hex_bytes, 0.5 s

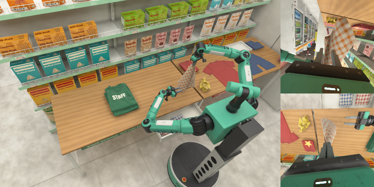R 545 1100 1262, 2 99 13, -82 9 -57, 2. L 454 1352 1170, 90 11 42, -43 0 90, 29. Base. Camera 2359, 3 77 63, 100 -4 0

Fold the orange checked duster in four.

800800800800800800FF18047FF84D7FE7ED814B63800800800
